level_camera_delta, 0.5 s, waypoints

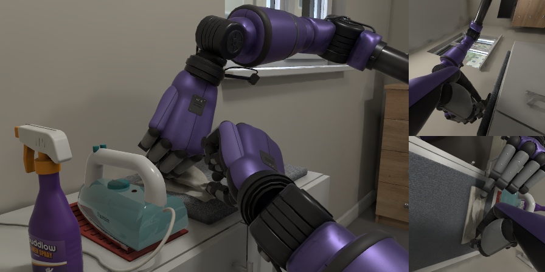R -104 252 869, -52 67 52, -3 59 -80, 0, tips 26 66 216, 28 98 218, 11 77 120, -17 71 109, -38 69 98. L 25 252 747, -51 45 73, -32 69 -65, 0, tips 26 -67 217, 28 -97 219, 11 -76 123, -18 -71 109, -38 -70 97. Camera 1112, 0 20 98, 100 1 0

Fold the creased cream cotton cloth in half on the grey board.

R500491511500500500525t499479501i498520501m500499509r500500506l501500505 L504489508500500500523t500521501i498480500m499500507r500501506l501503507
